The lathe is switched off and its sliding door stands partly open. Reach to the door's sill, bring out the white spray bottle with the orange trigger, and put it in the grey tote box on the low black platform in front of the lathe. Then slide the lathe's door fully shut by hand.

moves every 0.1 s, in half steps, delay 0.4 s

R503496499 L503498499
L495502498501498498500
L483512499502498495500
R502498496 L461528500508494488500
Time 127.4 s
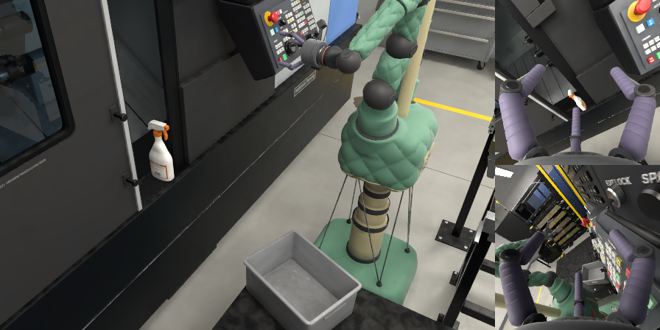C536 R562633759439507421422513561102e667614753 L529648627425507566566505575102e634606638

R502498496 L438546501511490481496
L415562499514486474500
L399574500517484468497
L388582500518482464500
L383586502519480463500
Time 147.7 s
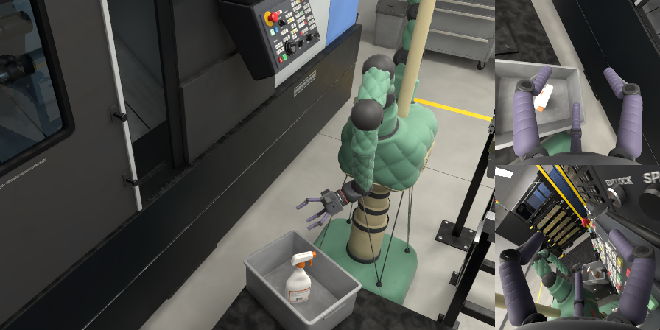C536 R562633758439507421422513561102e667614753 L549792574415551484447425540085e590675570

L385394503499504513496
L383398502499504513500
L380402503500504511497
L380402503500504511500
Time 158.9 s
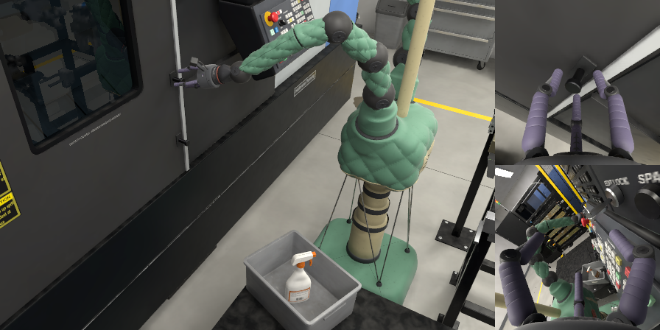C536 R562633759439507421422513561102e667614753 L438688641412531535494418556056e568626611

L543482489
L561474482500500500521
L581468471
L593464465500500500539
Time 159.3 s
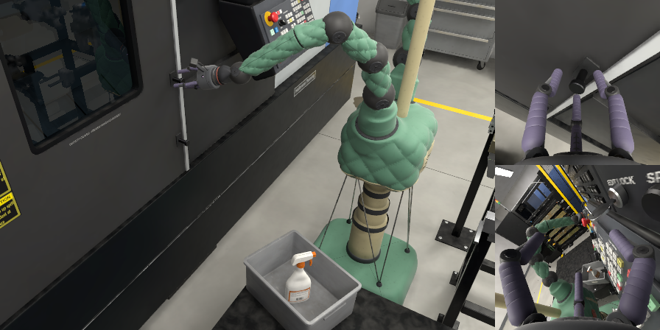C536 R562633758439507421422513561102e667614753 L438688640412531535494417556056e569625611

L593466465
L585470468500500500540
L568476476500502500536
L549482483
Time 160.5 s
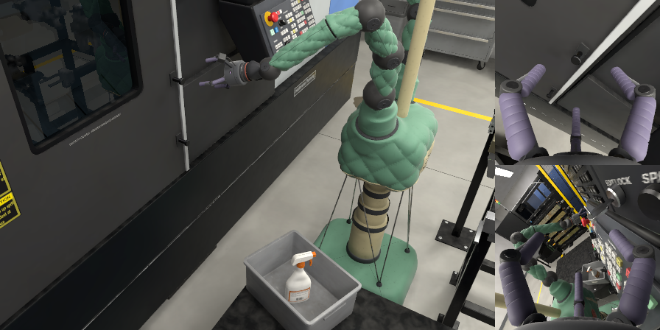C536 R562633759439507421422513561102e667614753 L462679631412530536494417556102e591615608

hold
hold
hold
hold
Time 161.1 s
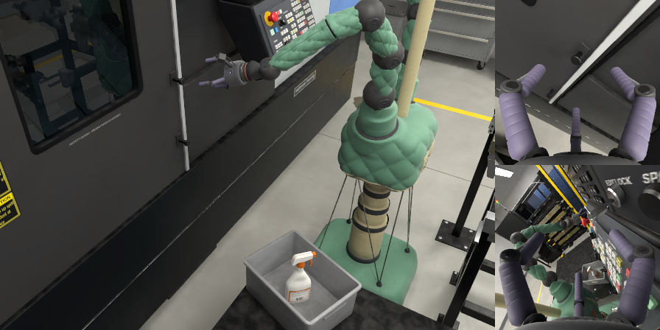C536 R562633758439507421422513561102e667614753 L462679631412530536494417556102e591615608

done
